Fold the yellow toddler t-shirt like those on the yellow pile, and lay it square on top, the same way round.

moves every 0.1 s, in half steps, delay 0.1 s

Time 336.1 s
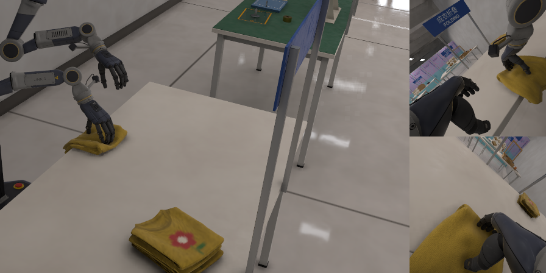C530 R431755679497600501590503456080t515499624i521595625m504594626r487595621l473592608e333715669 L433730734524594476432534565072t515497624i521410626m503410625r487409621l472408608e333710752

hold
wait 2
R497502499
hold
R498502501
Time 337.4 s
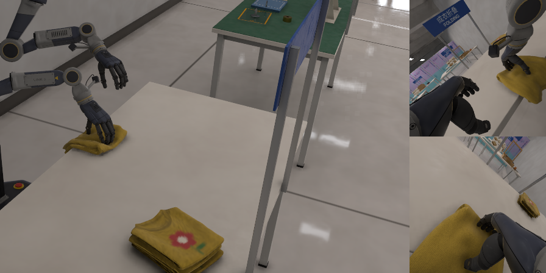C530 R431756679497600501590503456080t515499624i521595625m504594625r488595622l473592608e333715669 L433730734524594476432534565072t515497624i521410626m503410625r487409621l472408608e333710752

B503500500
B504500500
Rm500500501 B505500500
Ri500499500 B506500500
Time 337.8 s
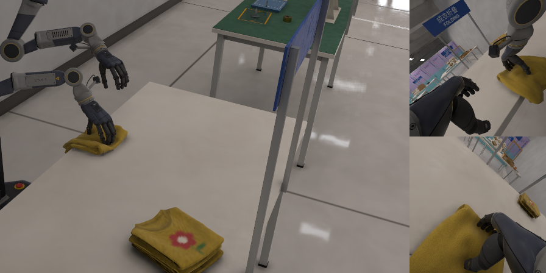C530 R433756678497600501590503456080t515499624i521595625m504594625r488594622l473592608e335715669 L435730733524594476432534565072t515497624i521410626m503410625r487409621l472408608e334710751

Rm499501501r500501500 B507500500
B507500500
B508500500
Rt500501500 B509500500
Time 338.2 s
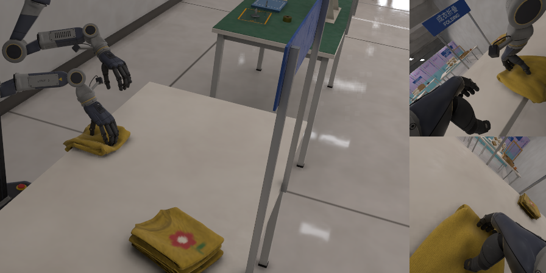C530 R436756677497600501590503456080t515499624i521594625m504594626r488595622l473592608e338715667 L438730732524594476432534565072t515497624i521410626m503410625r487409621l472408608e337710750

B509500500
B509500500
B510500500
B510500500
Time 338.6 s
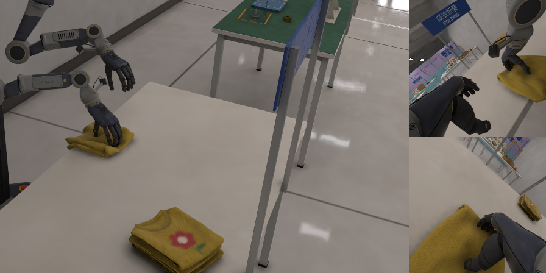C530 R440755675497600501590503456080t515499624i521594625m504594626r488595622l473592608e342715666 L442730730524594476432534565072t515497624i521410626m503410625r487409621l472408608e341710749

B510500500
B511500500
Rm501501499 B511500500
B510500500
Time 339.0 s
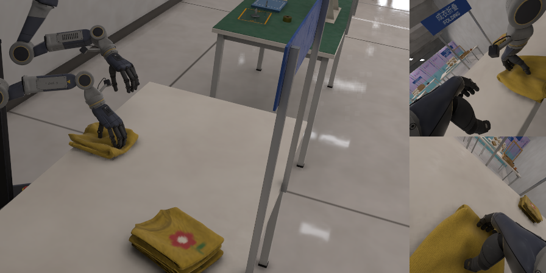C530 R444756674497600501590503456080t515499624i521594625m504594625r488595622l473592608e346715664 L446730729524594476432534565072t515497624i521410626m503410625r487409621l472408608e345710747

Rr500501499 B510500500
Rm500501500 B510500500
B510500500
B509500500
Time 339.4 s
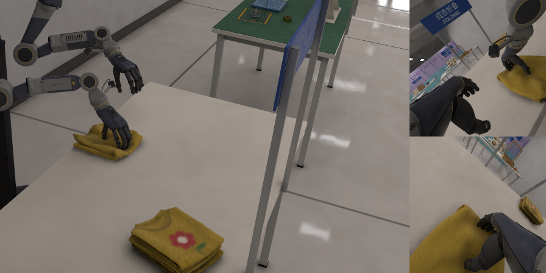C530 R448756672497600501590503456080t515499624i521594625m504595625r488595621l473592608e350715662 L450730727524594476432534565072t515497624i521410626m503410625r487409621l472408608e349710745

Rt500501501m500500501 B508500500
Rr499500501 B508500500
B507500500
B506500500
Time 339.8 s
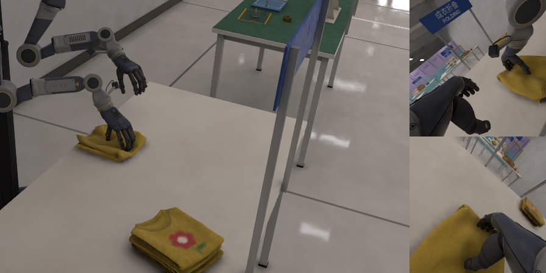C530 R451756671497600501590503456080t515500625i521594625m504594626r487595622l473592608e353715661 L453730726524594476432534565072t515497624i521410626m503410625r487409621l472408608e353710744

Rt500499500i500498501r500497500l499501500 B505500500
Rt500503501i500495501m500499500r500493500l499498501 B505500500
Rt500508501i500493501m500498500 B504500500
Rt501514501i500492500m500497500 B503500500
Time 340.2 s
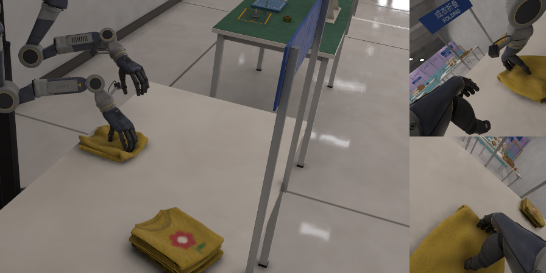C530 R453756670497600501590503456075t515501626i521590626m504593626r487590622l472591609e355715660 L455730725524594476432534565072t515497624i521410626m503410625r487409621l472408608e354710743

Rt501514500i500494500m500497500
Rt500507500i500497500r500498500l500499500 L498498501 B501500500
Rt500501499i500498500m500498500r500496500l500496500 B505500500
Rt500498499m500498500r500495500l500495500 B515500500
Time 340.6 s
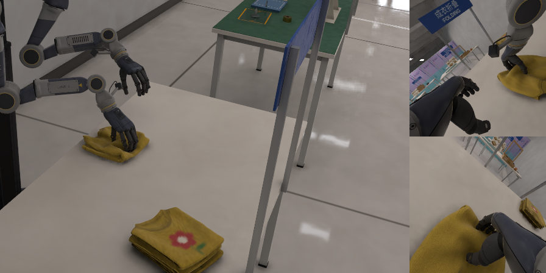C530 R454755669497600501590503456062t515511626i520585626m504590626r487587622l472589609e356715659 L456730724524594476432534565072t515497624i521410626m503410625r487409621l472408608e356710742

Rt500497499 B527500499
Rm500498500r500496500l500497500 B537500499
Ri501499500m500498500r500496500l500497500 B545500500
B551500500
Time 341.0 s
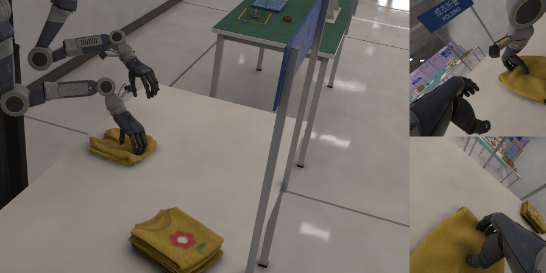C530 R468755663497600501590503456063t515507625i521583626m504587625r487582622l472584609e371715653 L470730718524594476432534565072t515497624i521410626m503410625r487409621l472408608e370710736

B554500500
Rm500499500r500498500l500499500 B554500500
B551500500
B547500500
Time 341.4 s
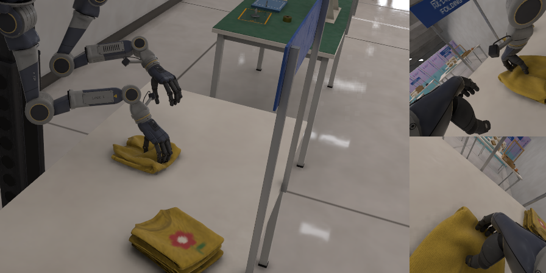C530 R491756654497600501590503456062t515506625i521582626m504585625r487580622l472582609e392715644 L493730709524594476432534565072t515497624i521410626m503410625r487409621l472408608e392710727

Rl500499500 B540500500
B530500500
B519500500
B509500500
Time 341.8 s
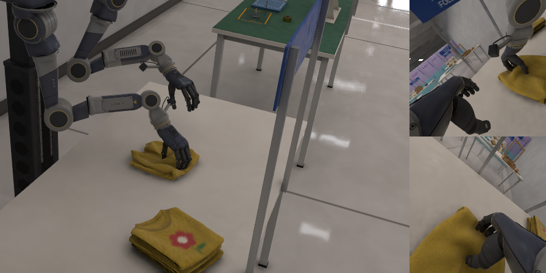C530 R504756648497600501590503456062t515506625i521582626m504585625r487579622l472581609e405715639 L506730703524594476432534565072t515497624i521410626m503410625r487409621l472408608e404710721

hold
hold
hold
hold
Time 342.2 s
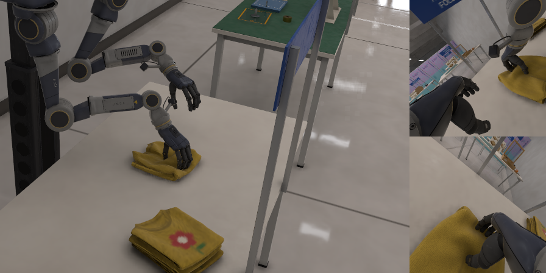C530 R503755648497600501590503456062t515507625i521583626m504585625r487579622l472581609e405715638 L505730703524594476432534565072t515497624i521410626m503410625r487409621l472408608e405710721

hold
hold
hold
R495498498500494500500
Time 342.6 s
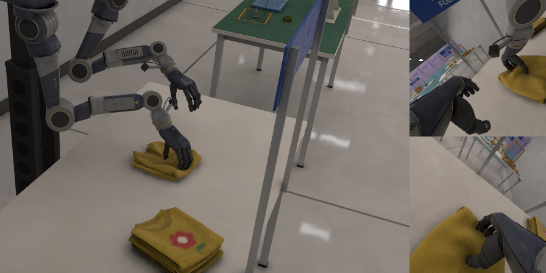C530 R504756648497600501590503456062t515507625i521583626m504585625r487579622l472581609e406715638 L506730703524594476432534565072t515497624i521410626m503410625r487409621l472408608e405710721

R492498497500488500500
R491500495500484500500
R489500496500482500500
R487500495500478500500
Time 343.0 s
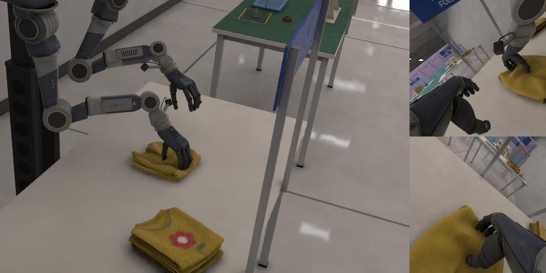C530 R502755647497600501594503467062t516507625i521583626m504585625r487579622l472581609e403715638 L506730703524594476432534565072t515497624i521410626m503410625r487409621l472408608e405710721

R486500494500476500500
R486498494500474500500
R484500494500472500500
R483500493502470499500
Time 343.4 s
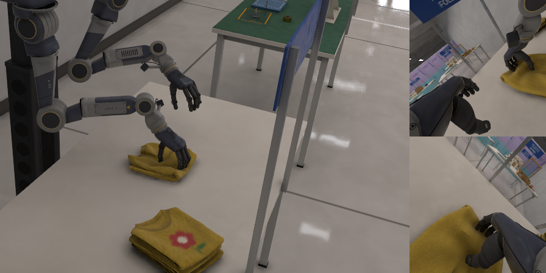C530 R499755646496600500599503486062t516507625i521583626m504585625r487579622l472581609e398716638 L506730703524594476432534565072t515497624i521410626m503410625r487409621l472408608e405710721

R483500493500468500500
R483500493500466500500
R483500493500464500500
R482500491500464500500
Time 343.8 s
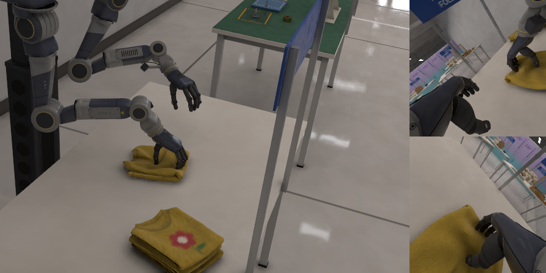C530 R496755644497600499599503512062t516507625i521583626m504585625r487579622l472581609e395717639 L506730703524594476432534565072t515497624i521410626m503410625r487409621l472408608e405710721

R480500490500464500500
R480500490500462500500
R480500492500462500500
R480500492500464500500
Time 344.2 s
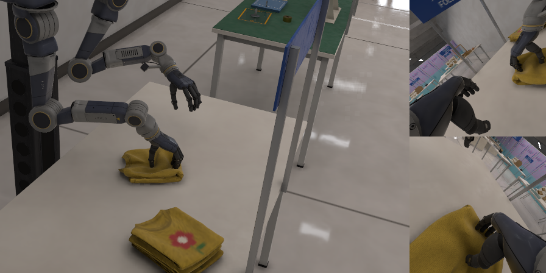C530 R491755642497600498592503539062t516508625i521583626m504585625r487579622l472581609e395717638 L506730703524594476432534565072t515497624i521410626m503410625r487409621l472408608e405710721

R480500492500464500500
R480498492500462500500
R480498492500464500500
R482500491500466500500
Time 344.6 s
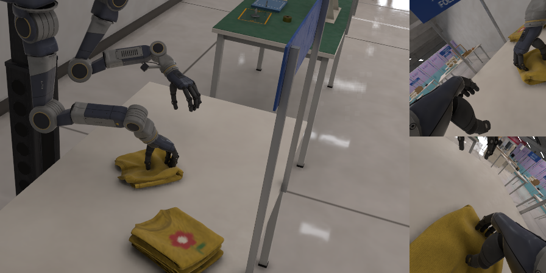C530 R487755640498600498577503563061t516508625i521583626m504585625r487579622l472581609e396716637 L506730703524594476432534565072t515497624i521410626m503410625r487409621l472408608e405710721

R482500491500468500500
R483498493500470500500
R486498494499470503500
R488500493499472503500
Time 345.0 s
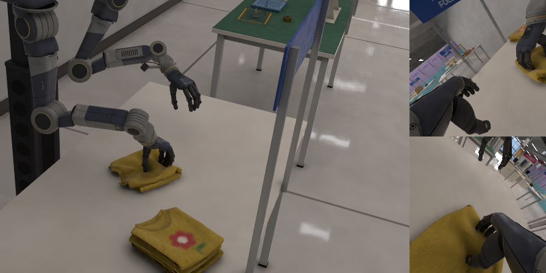C530 R484755639498600497560503580061t516508625i521583626m504585625r487579622l472581609e399716634 L506730703524594476432534565072t515497624i521410626m503410625r487409621l472408608e405710721

R486500494500476500500
R487500495500478500500
R489498496500480500500
R491498495500484500500
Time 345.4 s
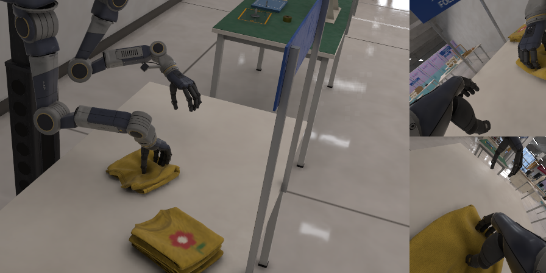C530 R482755637499600497545503589061t516508625i521583626m504585625r487579622l472581609e401715632 L506730703524594476432534565072t515497624i521410626m503410625r487409621l472408608e405710721

R492500497500488500500
R496500500500492500500
hold
hold
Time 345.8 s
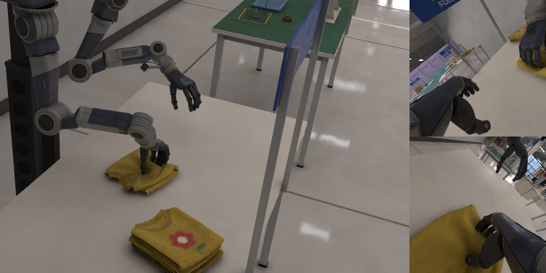C530 R481755637499600497539503592061t516508625i521583626m504585625r487579622l472581609e402715631 L506730703524594476432534565072t515497624i521410626m503410625r487409621l472408608e405710721

hold
R496490502
R496482500500502500500i500501500r500503500l500502500
R497476499i500502500r500506500l500505500
R499472498500502500500t499501500r500506500l501504501
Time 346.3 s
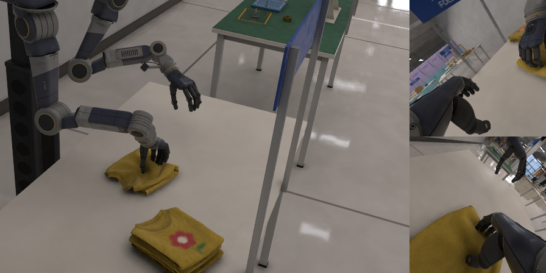C530 R480753637499600497540503592062t515508625i521583626m504585625r487580622l472582609e402715631 L506730703524594476432534565072t515497624i521410626m503410625r487409621l472408608e405710721

R498470496500504500500
R495474494500504500500l500502500
R491474482502508499500
R485476469502510499500
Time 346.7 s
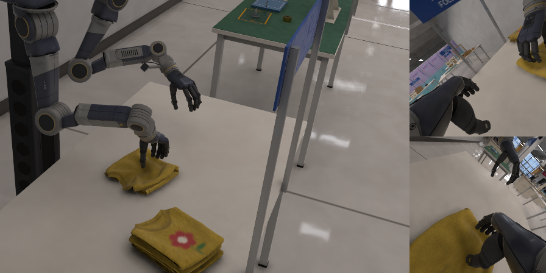C530 R480747635499600497543503590062t515508625i521585626m504585625r487585622l473586610e402715631 L506730703524594476432534565072t515497624i521410626m503410625r487409621l472408608e405710721

R478480455504512498500l500501500
R473486444504512498500
R471492445502512499500
R475496452500510500500
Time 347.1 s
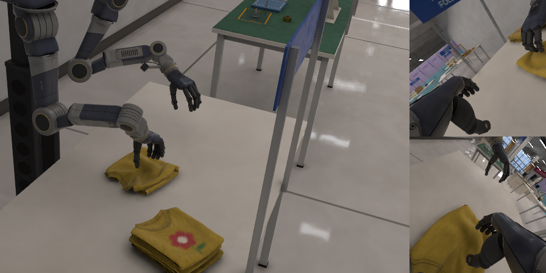C530 R475743625501600500551500586061t515508625i521585626m504585625r487585622l472588609e399715631 L506730703524594476432534565072t515497624i521410626m503410625r487409621l472408608e405710721

R478498460500510500500
R480500463501510502500
R482502467500508500500
R486504471500506500500
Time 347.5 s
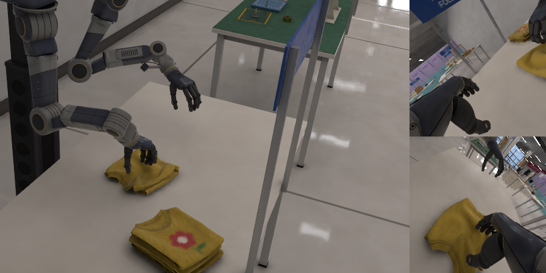C530 R470743616501600500557500582061t515508625i521585626m504585625r487585622l472588609e398715631 L506730703524594476432534565072t515497624i521410626m503410625r487409621l472408608e405710721

R488506479500506500500
R490504485498504501500
R494502492
hold
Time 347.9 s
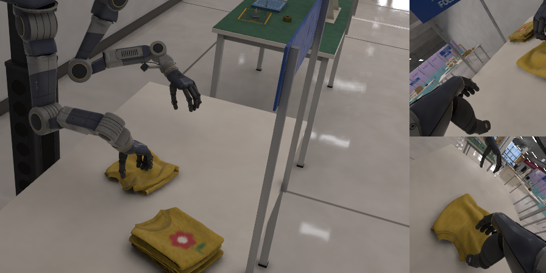C530 R468744611500600500560500580061t515508625i521585626m504585625r487585622l472588609e398715631 L506730703524594476432534565072t515497624i521410626m503410625r487409621l472408608e405710721

hold
hold
R497502495t500507500i500493500m500492500r500492500l500492500
R495506485t500510500i500489500m500488500r500488500l500489500
R494508478t500510500m500488500r500488500l500490499
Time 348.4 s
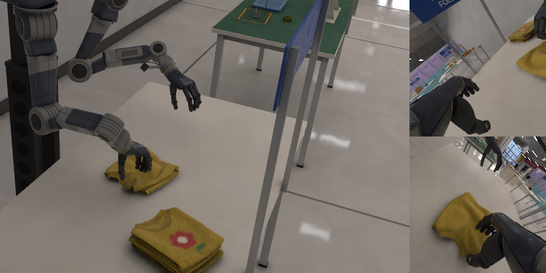C530 R467745609500600500560500580051t515513625i521579626m504579626r487579622l472580610e398715630 L506730703524594476432534565072t515497624i521410626m503410625r487409621l472408608e405710721

R493512477t500510500i500492500m500489500l500491499
R493516477t500509500i500493500m500495500r500495500l500496500
R494520478t500504500m500496500r500496500l500496500
R495522485t500501499i500497499
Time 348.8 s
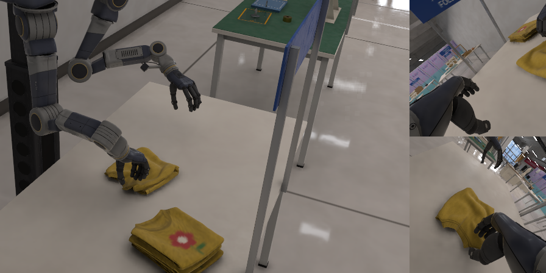C530 R466749604500600500560500580031t515524625i521569626m504569626r487570622l472573609e398715629 L506730703524594476432534565072t515497624i521410626m503410625r487409621l472408608e405710721

R495524489t500501500
R495524494t500502500
R496524497
R497520499
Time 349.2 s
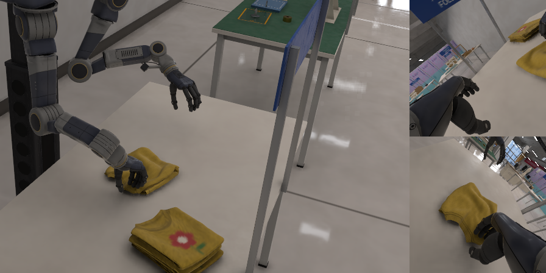C530 R465754602500600500560500580028t515525625i521568625m504568625r487569622l472571609e398715629 L506730703524594476432534565072t515497624i521410626m503410625r487409621l472408608e405710721

R497516499
R498510501
hold
R498502501
Ri499500501
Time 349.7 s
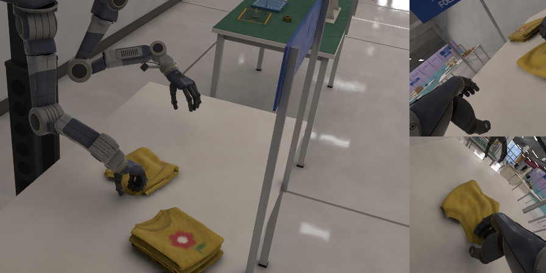C530 R465756602501600500560500580028t515525625i521568625m504568625r487569622l472571609e398715629 L506730703524594476432534565072t515497624i521410626m503410625r487409621l472408608e405710721

Rt500505500i500498501m500496500r500496500l500496500
R499502503t500506500i500497501m500495500r500495500l500495500
R500502504i500495500m500495500r500495500l500495500
R500502504t500503499i500497499m500499499r500494500l500493500
R500504504t501510497i500494498m500497499r500494500l500493500
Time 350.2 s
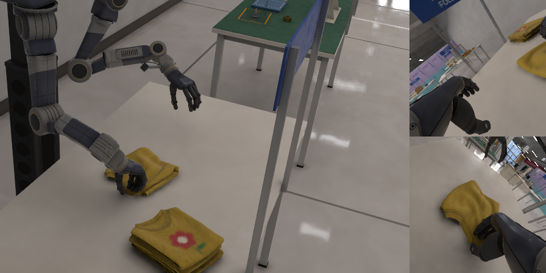C530 R466756602501600500560500580017t515531625i521564625m504563625r487563622l472565609e398715629 L506730703524594476432534565072t515497624i521410626m503410625r487409621l472408608e405710721

Rt500503499i500498500m500499500
Rt501508498i500496500m500498500r500497500
Rt501511496i500494498m500497499
Rt501513496i500493498r500498500
